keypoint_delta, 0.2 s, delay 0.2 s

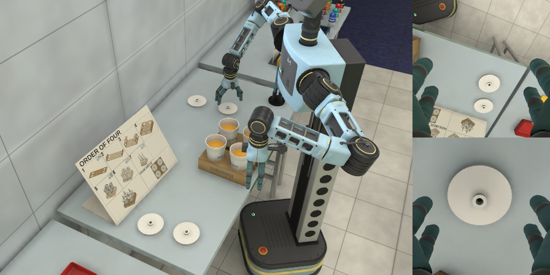R 123 1254 1731, 0 100 0, 95 0 31, 104, tips 18 -60 131, 19 60 131, -19 60 131, -19 -60 131. L 165 989 952, 0 100 0, -13 0 -99, 104, tips 19 60 131, 19 -60 131, -19 -60 131, -19 60 131. Base. Camera 1325, 0 66 75, 100 0 0

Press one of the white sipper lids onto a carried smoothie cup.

R499509499496499498505499501t500500500i500500501m500500500r500500500 L500500500500500504499500496i500500500m500500500r500500500 B500500500
